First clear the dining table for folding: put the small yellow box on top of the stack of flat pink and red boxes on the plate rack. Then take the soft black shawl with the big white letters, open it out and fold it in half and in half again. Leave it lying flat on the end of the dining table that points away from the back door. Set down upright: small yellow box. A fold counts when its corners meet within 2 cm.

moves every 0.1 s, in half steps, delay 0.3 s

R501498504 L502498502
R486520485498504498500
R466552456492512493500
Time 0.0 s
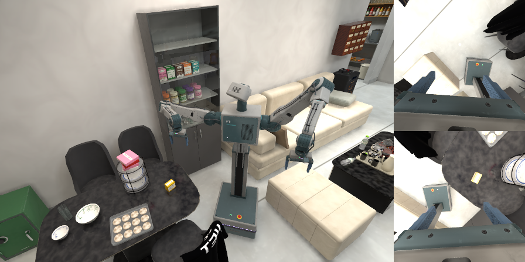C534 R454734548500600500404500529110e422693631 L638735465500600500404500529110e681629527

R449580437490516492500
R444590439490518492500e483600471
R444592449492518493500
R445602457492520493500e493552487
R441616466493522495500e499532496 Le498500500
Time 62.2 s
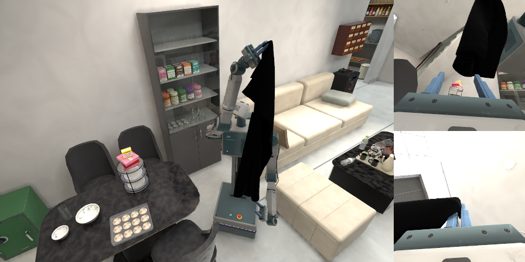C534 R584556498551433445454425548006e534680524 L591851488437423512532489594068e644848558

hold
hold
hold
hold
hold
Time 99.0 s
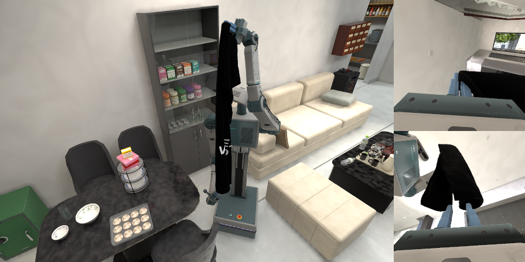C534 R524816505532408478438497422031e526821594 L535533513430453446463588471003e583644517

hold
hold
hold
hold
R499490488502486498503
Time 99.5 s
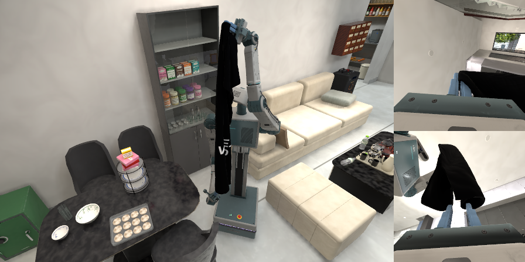C534 R524816505532408478438497422031e526821594 L535533513430453446463588471003e583644517

R497484476505472497505
R494478464507462494500
R494478464509460496507
R495474468509462496500
R500470473507466496500
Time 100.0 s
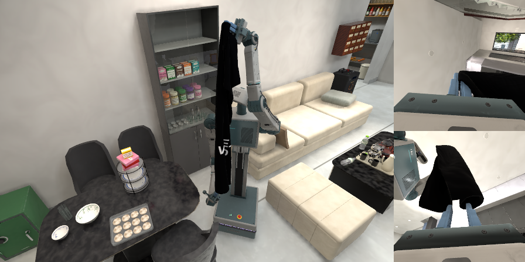C534 R524814503533408479446500416031e525821592 L535533513430453446463588471003e583644517

R508460480503478497500
R515452484
R518448490
R521446491
R521446491
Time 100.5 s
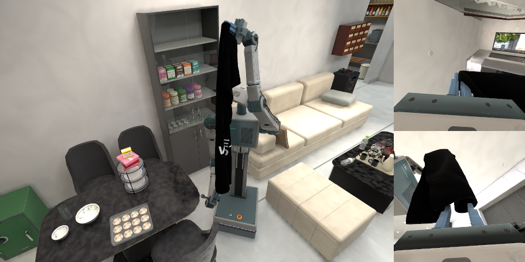C534 R524808496535408483468506405038e524820586 L535533513430453446463588471003e583644517

R521448491
R513464495
hold
R502494502
hold
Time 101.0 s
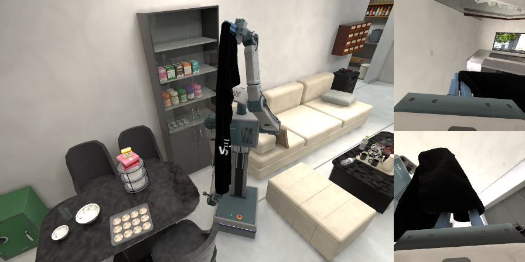C534 R528797494535408483468506405038e529820587 L535533513430453446463588471003e583644517

hold
hold
hold
hold
hold
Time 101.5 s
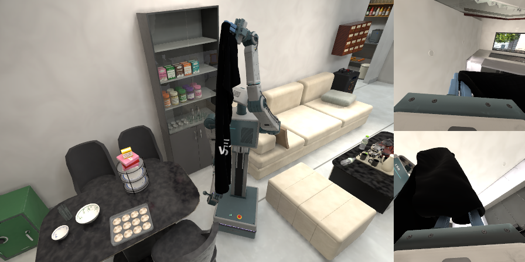C534 R528796494535408483468506405038e530820587 L535533513430453446463588471003e583644517

hold
hold
hold
hold
hold
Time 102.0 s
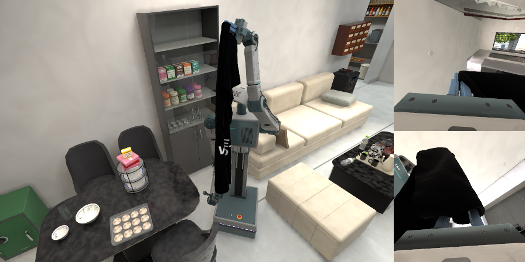C534 R528796494535408483468506405038e530820587 L535533513430453446463588471003e583644517

hold
hold
hold
hold
hold
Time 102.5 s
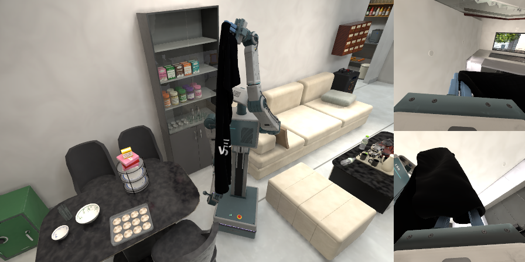C534 R528796494535408483468506405038e530820587 L535533513430453446463588471003e583644517

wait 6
R502496502500500500462
hold
hold
hold
hold
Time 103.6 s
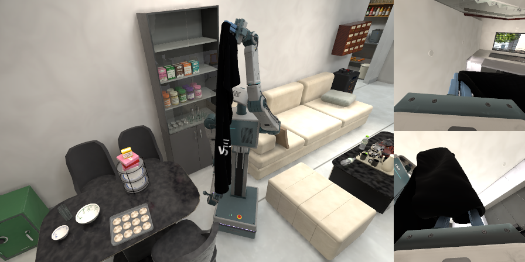C534 R528796494535408483468506405038e530820587 L535533513430453446463588471003e583644517

hold
hold
hold
hold
hold
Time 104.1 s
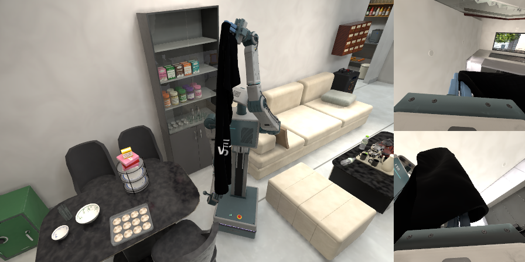C534 R528796493535408483468506405003e530820587 L535533513430453446463588471003e583644517

hold
hold
hold
hold
hold
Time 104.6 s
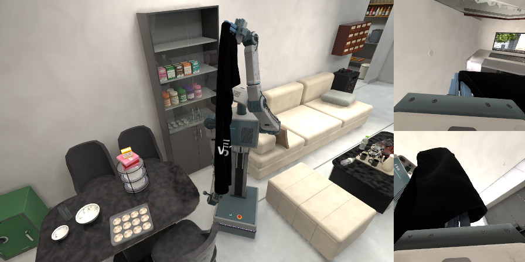C534 R528796494535408483468506405003e530820587 L535533513430453446463588471003e583644517

hold
hold
hold
hold
hold
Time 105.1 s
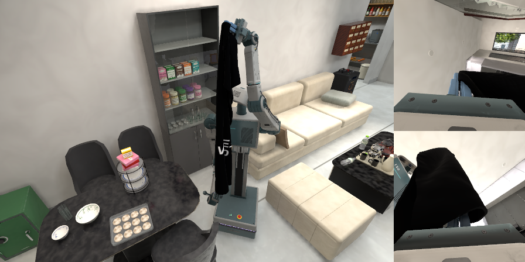C534 R528796494535408483468506405003e530820587 L535533513430453446463588471003e583644517

hold
hold
hold
hold
hold
hold
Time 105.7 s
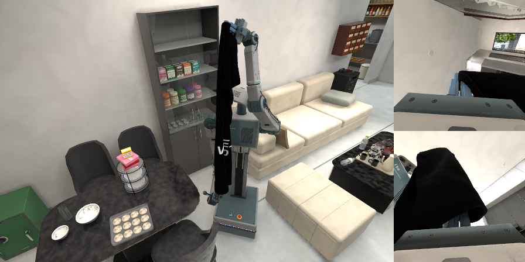C534 R528796493535408483468506405003e530820587 L535533513430453446463588471003e583644517

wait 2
R501490504e498492498 L503488503e500494498
R501476504e498478498 L503474503e500480498
R501458504e500462498 L503456505e500462500
R502442502e500452500 L503442505e503448503
R502436502e502448500 L505436505e505442505
R502438502e502448500 L505436505e505442505
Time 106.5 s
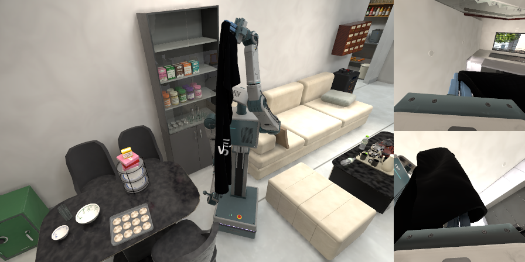C534 R528794494535408483468506405003e530819587 L535531513430453446463588471003e583642517

R502446502e500450500 L505442503e502448500
R502448502e500450498 L502446502e500452498
R502450502e500450498 L502448502e497454497
R500450502e498450498 L503450503e497454497
R501452504e498450498 L503452505e497456495
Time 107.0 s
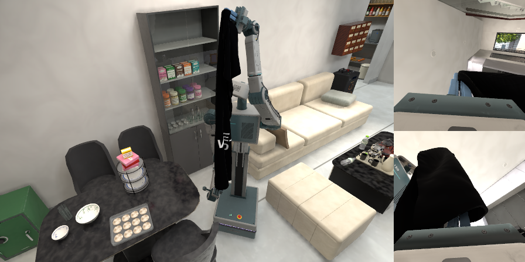C534 R528782494535408483468506405003e530808588 L535519513430453446463588471003e584630518

R501460504e495450495 L503460505e492462490
R503474503e497464495 L503474505e491478488
hold
hold
hold
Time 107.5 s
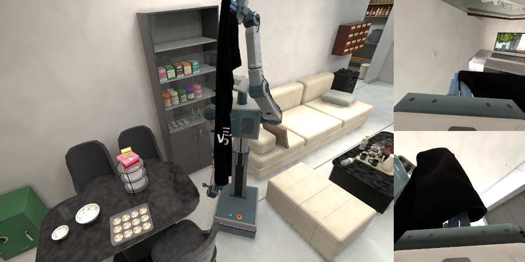C534 R528772494535408483468506405003e530797588 L535509513430453446463588471003e584620518

L503494503
hold
hold
hold
hold
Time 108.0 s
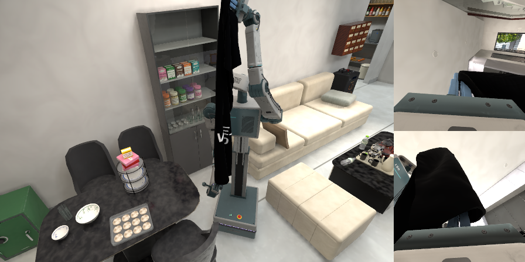C534 R528771493535408483468506405003e530795587 L535508513430453446463588471003e583619517

R500498502500500502500 L510498500
R500498502503500503500 L518498498
R500498502504498507500 L538498494
R500498502506498511500 L555500488500500498500
R500498502507498515500 L578502481
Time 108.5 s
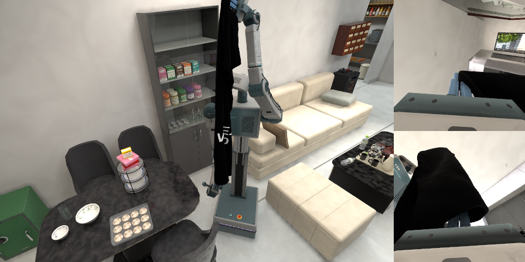C534 R528771494535408483468506405003e530795587 L535508513430453446463588471003e583619517

R499500504511498520500 L595506475501498496500
R499502504513498524500 L614510467503498497500
R497502505516498525500 L625516464503498495500
R497502507516498527500 L631520461503500495500
R495504507516496527500 L632524459503500495500
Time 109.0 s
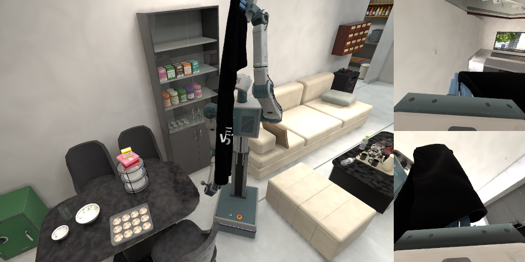C534 R528771494541411479469508405003e527796590 L545509510430454446464589471003e589619511

R495506507517496529500 L632528457503500495500
R495506507517496529500 L629532455503500495500
R494504510517496529500 L625538454505500495500
R494506511516496527500 L623540453505500495500
R492508512516496527500 L620544451503498495500
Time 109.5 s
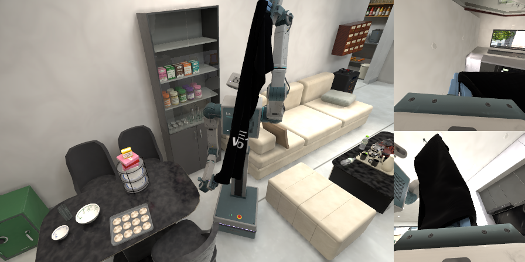C534 R526773495560426470469513406003e519797597 L575514501428458444467591474003e606620499

R493510514516496527500 L618548449503498495500
R491510514516496527500 L615554446503498493500
R491510516514496528500 L610556443503500493500
R492512518514496528500 L608560439503500495500
R490512519514496528500 L603564438503500495500
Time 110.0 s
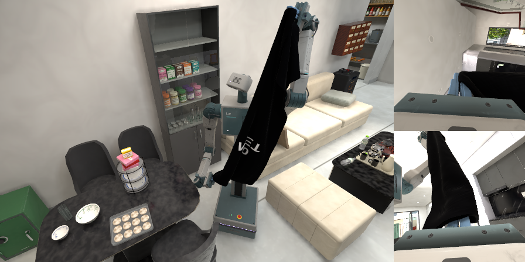C534 R525775496575445464468518407003e510796603 L601524489427463442471593477003e627627489

R490514521514496528500 L601568437503500495500
R489514523514496528500 L596570436505500495500
R489516525514496526500 L592572433505500495500
R488516527514496526500 L585576432503500495500
R488516527513496524500 L581580429503498495500
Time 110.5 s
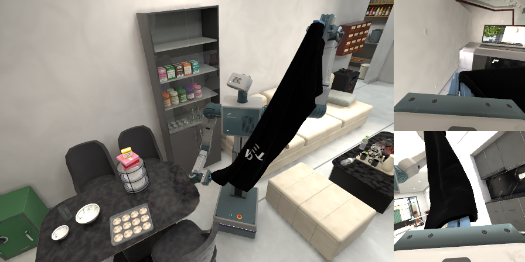C534 R523778500586466461467521408003e501795608 L625538475426467441475594479003e649640480

R488518529514494526500 L576584428503498495500
R488520529511494524500 L572586427503500495500
R486520532512494526500 L568590428503500495500
R485520534511496524500 L564594427503500495500
R485522536511496524500 L558596428503500495500
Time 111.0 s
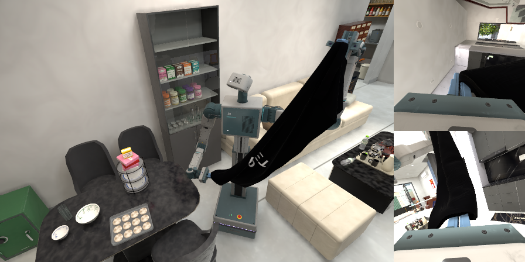C534 R521782505592487462465524409003e493793614 L644556459425472440478596482003e670658477

R483524536511494524500 L552600429503500495500
R484524538511494524500 L546602429503500495500
R482524539509494525500 L542606429503498495500
R484526540509494525500 L536608429503498495500
R483528543509494525500 L530610432503498495500
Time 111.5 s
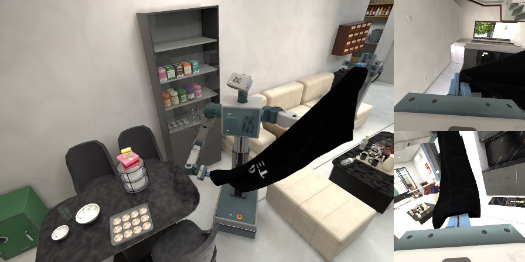C534 R518787512593508465464525410003e485790619 L659577442424476439481597484003e687679480

R483530545511494524500 L526612433503500495500
R481530545509492525500 L519614436503500495500
R482532547509492525500 L515618437505502495500
R480534549509492525500 L507620439505502495500
R478536550509492525500 L503622440507504494500
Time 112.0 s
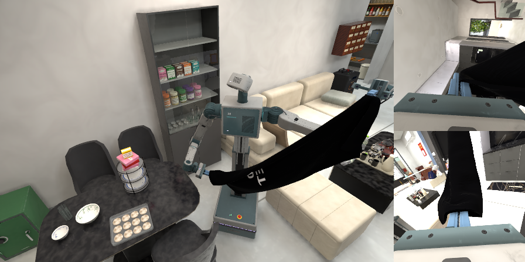C534 R515792519592526470464525410003e479786625 L666599427424479438484598486003e701698489

R477538552509492525500 L496622444507504492500
R477538554509492525500 L490624447507506492500
R478538556509492525500 L484624448507506492500
R478540556509492525500 L481624451507506494500
R476540559508490525500 L476624454507506494500
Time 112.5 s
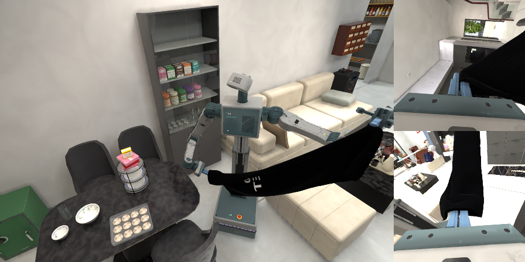C534 R511801530586546478464524410003e474782631 L669629412422485439488599491003e708710498

R476540559508490527500 L470626457507506494500
R474540561508490527500 L467626460507506494500
R473542561508490527500 L463626463507506494500
R473542563508488525500 L458626466507506492500
R471542564508488525500 L454626469507506492500
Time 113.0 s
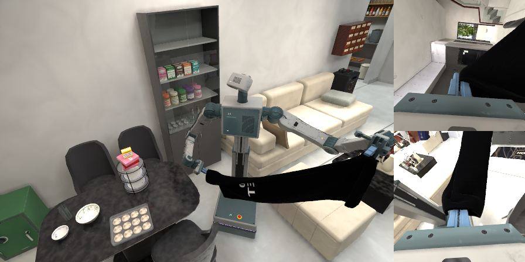C534 R506810541577563487466523409003e470777639 L665658400418491443492600497003e707721500

R469542566508488525500 L451624474507506492500
R470540568506488527500 L450624476507506494500
R468538568506488527500 L447624481507506494500
R466538569506486527500 L443624484507506494500
R464538569506486527500 L440622487507508492500
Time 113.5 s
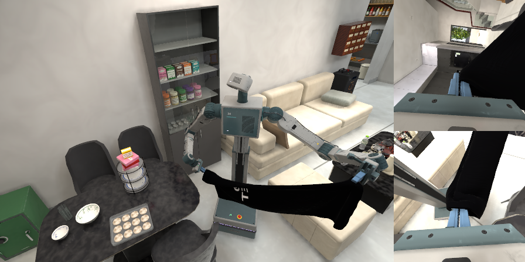C534 R500819554564577496469521407003e469771647 L656686392415498447496600502003e701733499

R464536571506484527500 L436620489508508492500
R461534572506484527500 L433620492508508492500
R461532574506482527500 L430620497508506492500
R458530577506482527500 L429618501508506492500
R458528577504482528500 L428616506508506492500
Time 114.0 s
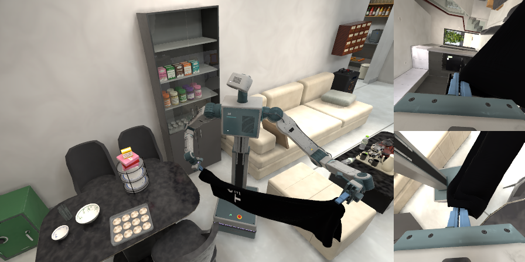C534 R493828569547588505474519405003e467764655 L644714387412504452501600507003e691745498

R454526578504482528500 L426614508508508492500
R454526578504480530500 L423614511508508492500
R452524580504478530500 L421614515508508492500
R452522580503478530500 L420610518508508492500
R450520581502478528500 L418610520508508492500
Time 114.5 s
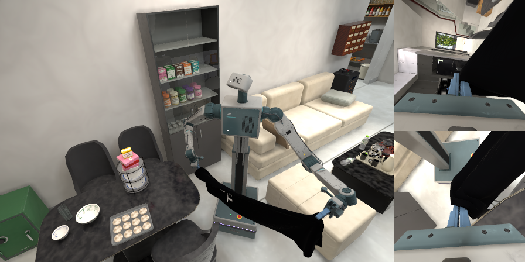C534 R484835584526596513483518403003e466755664 L628741387410512457507599514003e679756498

R452518578502478528500 L419606522508508492500
R453516574504478526500 L423598523509506494500
R457514567503480522500 L431586521507506494500
R465510557502482518500 L443572519505504495500
R473508545499486515500 L456556516505504495500
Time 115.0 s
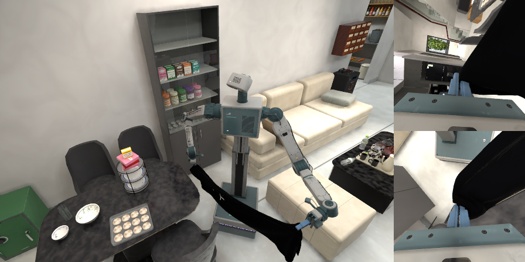C534 R474840599505598516493517402003e464744672 L612764390409519464513597519003e665766499

R482504531500490510500 L470538513
R488502521500494508500 L483522508502502498500
R494500511 L493510506
hold
hold
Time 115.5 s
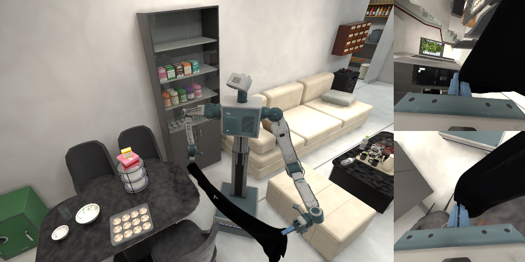C534 R466843612488598516504517402003e464737677 L597782394408524469518596523003e655771501

hold
hold
hold
hold
hold
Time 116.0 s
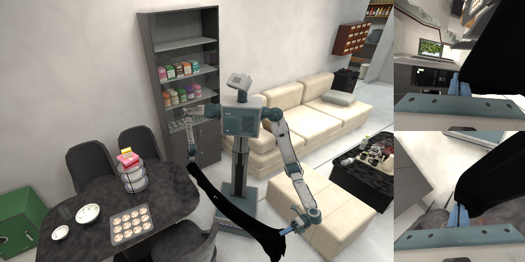C534 R465844613486598516505517402003e464736677 L596784395408525470518596523003e654771501

hold
hold
hold
hold
hold
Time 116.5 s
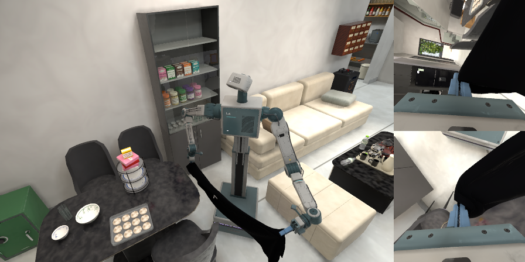C534 R465844613486598516505517402003e464736677 L596784395408525470518596523003e654771501

hold
hold
hold
hold
hold
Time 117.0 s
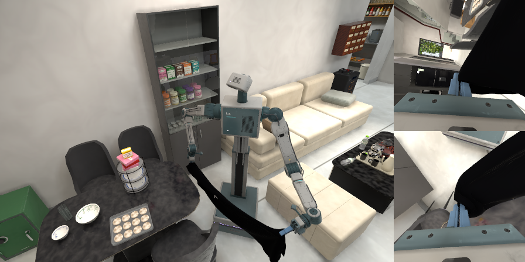C534 R465844613486598516505517402003e464736677 L596784395408525470518596523003e654771501

hold
hold
hold
hold
hold
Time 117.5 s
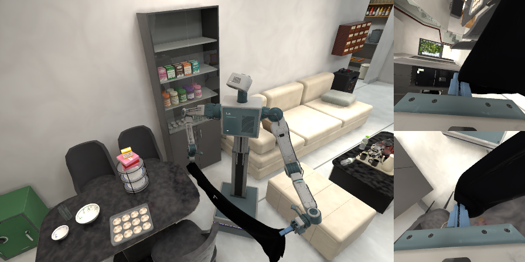C534 R465844613486598516505517402003e464736677 L596784395408525470518596523003e654771501

hold
hold
hold
hold
hold
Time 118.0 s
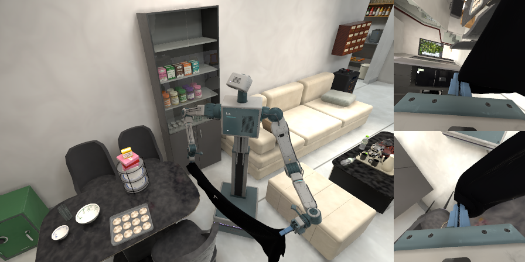C534 R465844613486598516505517402003e464736677 L596784395408525470518596523003e654771501

hold
hold
hold
hold
hold
hold
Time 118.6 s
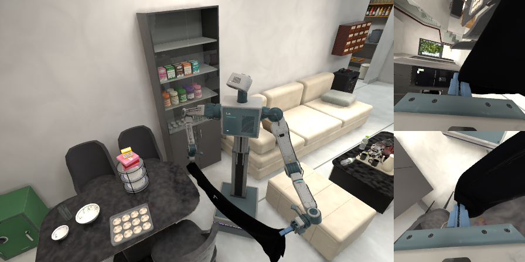C534 R465844613486598516505517402003e464736677 L596784395408525470518596523003e654771501

hold
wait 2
R497496507502498500500 L502494502
R495494513504494499500 L501494506502498500500
R491490523508490498500 L495494515
R486488532512486499500 L491492524
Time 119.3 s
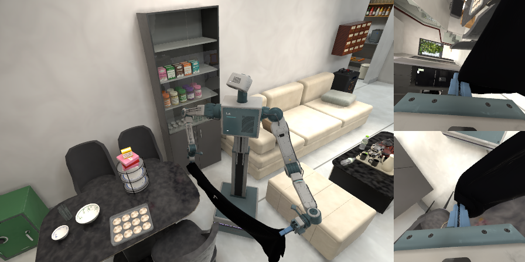C534 R465844613486598516505517402003e464736677 L596784395408525470518596523003e654771501

R478486542516480499500 L483492533502500498500
R474486549520476498500 L477492536
R473486553522474497500 L473492537502498500500
R473488553522474497500 L469492537502498500500
R472490551522472497500 L467490538504498499500
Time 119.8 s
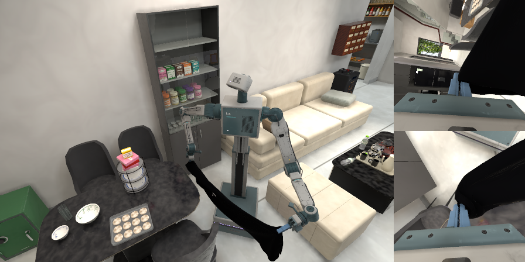C534 R462842619485596522515524404003e460732676 L593784399408526470519595525003e654774505

R472492549522472497500 L467490536
R474494549524474497500 L467490534
R473494545522476497500 L464490531502498500500
R466498540518484496500 L457488530504498499500
R458502534513490495500 L450486525
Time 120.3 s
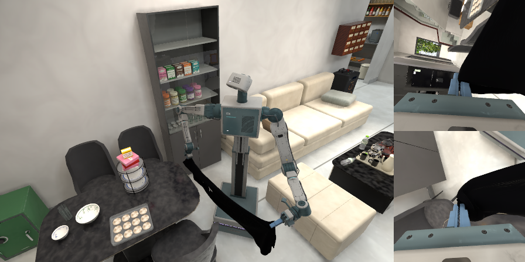C534 R455840630482592533534538414003e453725674 L585784407409528470520594527003e653779511

R446508526513496495500 L441484521504498499500
R438510518511498495500 L436484516504498499500
R434508508511500495500 L435482510506498499500
R435504502509500496500 L435482504
R436498496507500496500 L438482495504496499500
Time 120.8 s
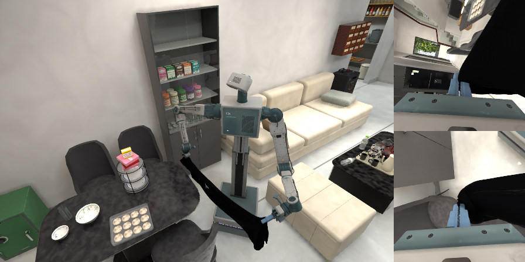C534 R447841637481589542544546423003e448722671 L574782412409529470520593529003e646782515

R437494491 L440484489504496499500
R435488486504500499500 L439484483504496499500
R435486484 L440484480504496499500
R436484481 L440482476504494499500
R436484479502498502500 L441484476
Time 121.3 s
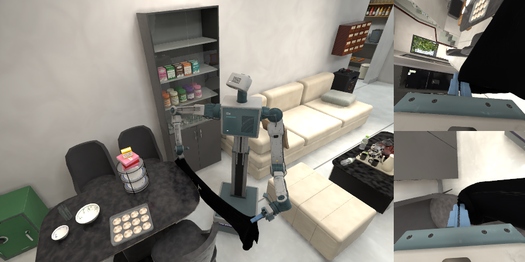C534 R432842636484587547545549425003e441720663 L559780412410531470521592533003e634783514

R438484477 L443482474502494500500
R440482476 L445484473502494500500
R440482476 L446484471504494499500
R441480476 L446484471504494499500
R441480474 L448484470504494499500
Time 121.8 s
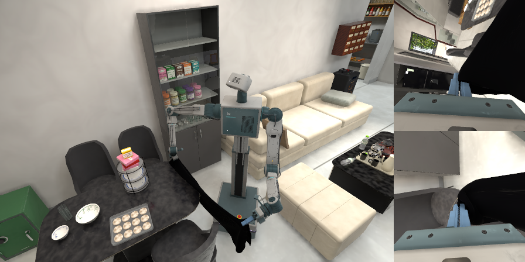C534 R418839631484586548546550426003e434716655 L545778407411532469521591536003e621779510

R443478476 L448484470502494500500
R443478474 L450484468502494502500
R445476473 L450484468502494502500
R445476473500500502500 L452484468502494502500
R447474475 L452484468502494502500
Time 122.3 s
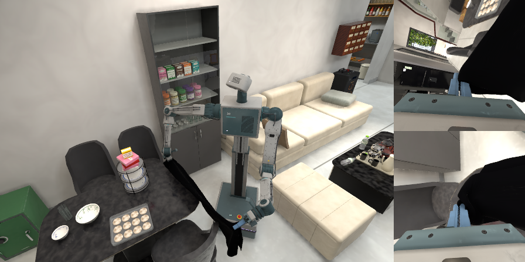C534 R405836625484586548546550426003e430714649 L532776401412534467520590539003e610774505

R447474475 L456484467502494502500
R450474476498500502500 L456482469502494502500
R456476479 L463484471502494502500
R464480483501500504500 L470486476
R475484489 L482488482500494500500
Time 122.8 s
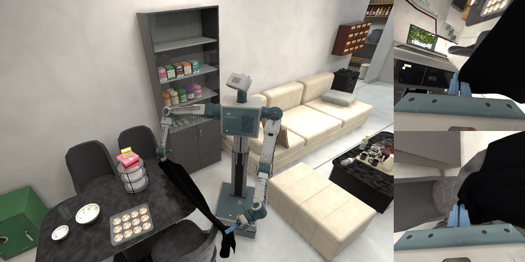C534 R393831619484586548545550426003e427713645 L521775395413534465518589542003e602765499

R484488493 L489488488
hold
L503492495
hold
hold
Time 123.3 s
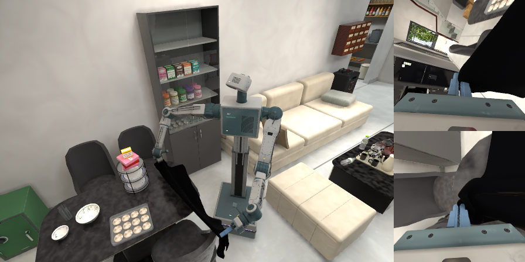C534 R386828615483586548545550426003e427715643 L514773391413534463517589543003e597759495

hold
hold
hold
hold
hold
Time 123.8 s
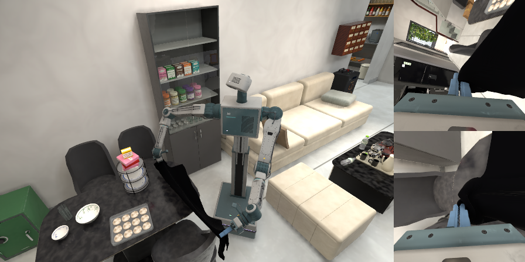C534 R386828615483586548545550426003e427715643 L514774390414534463517589543003e597758494

hold
hold
hold
hold
hold
